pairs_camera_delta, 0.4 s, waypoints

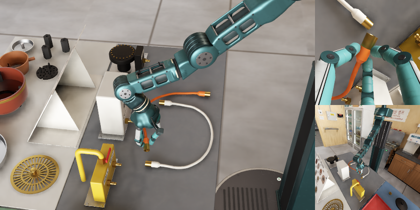R -46 122 1563, -5 76 65, -100 -2 -5, 18, tips 0 -23 158, 12 7 153, -13 8 155. Base. Camera 2070, -3 -72 -69

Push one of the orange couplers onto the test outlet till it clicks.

position x=+0 y=+11 z=-9 rotation rx=+2.2 ry=+10.4 rz=+10.9 grip=-15 thumb thumb_x=+0 thumb_y=+21 thumb_z=-8 index index_x=-14 index_y=-8 index_z=-7 middle middle_x=+17 middle_y=-11 middle_z=-10 | base forward=+0 left=+0 turn_left=+0.0
